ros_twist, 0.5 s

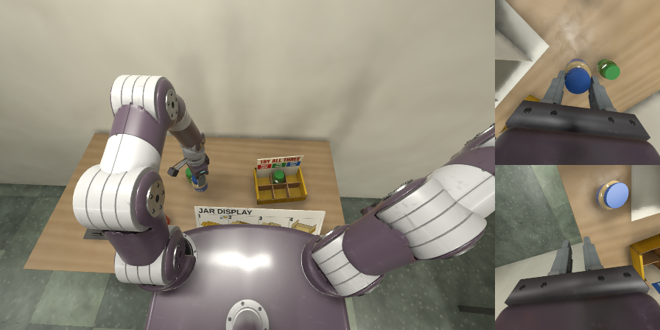R 208 -412 160, 0 0 -100, 16 99 0, 24. L 372 205 182, -8 11 -99, 81 59 0, 45. Base. Camera 9 1 909, 51 1 -86, 3 -100 0

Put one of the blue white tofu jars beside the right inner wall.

right_twist: {linear: {x: 0.000, y: -0.001, z: 0.000}, angular: {x: 0.00, y: 0.00, z: 0.00}}
right_gripper: {position: 0.024}
left_twist: {linear: {x: 0.025, y: -0.118, z: 0.005}, angular: {x: 0.00, y: 0.00, z: -0.70}}
left_gripper: {position: 0.040}
cmd_vel: {linear: {x: 0.000, y: 0.000}, angular: {z: 0.000}}
